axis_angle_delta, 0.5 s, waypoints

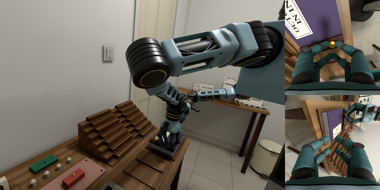R 406 32 90, -25 85 -47, -13 45 88, 12, tips 18 -14 131, 19 14 131, -19 14 131, -19 -14 131. L 268 259 62, -1 8 -100, -100 -10 0, 12, tips 19 14 130, 19 -15 130, -19 -5 130, -19 5 130. Base. Camera -101 684 454, 78 -56 -28, -56 -83 8

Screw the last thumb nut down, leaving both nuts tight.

right position: 0.0 0.0 0.0; gripper: 1.2; thumb: 0.0 0.0 0.0; index: 0.0 0.0 0.0; middle: 0.0 0.0 0.0; ring: 0.0 0.0 0.0
left position: 0.6 0.0 0.1; rotation: 0.00 0.00 -1.00 18.2; gripper: 0.0; thumb: 0.0 -3.2 -1.9; index: 0.0 4.3 -3.3; middle: 0.0 3.9 -3.5; ring: 0.0 -4.0 -3.6
base: 0.0 0.0 0.0
